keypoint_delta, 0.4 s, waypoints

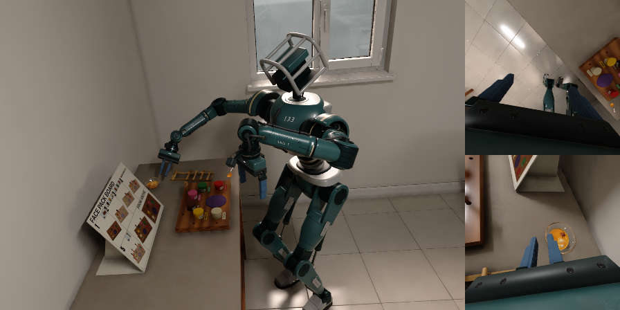R -448 945 1607, -35 68 -64, -92 -39 9, 20. L 8 666 1000, 0 100 0, -51 0 86, 110. Base. Camera 1017, -4 47 88, 100 9 0

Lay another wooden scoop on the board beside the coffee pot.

R508524581561476470555507475 L500500500 B500500500
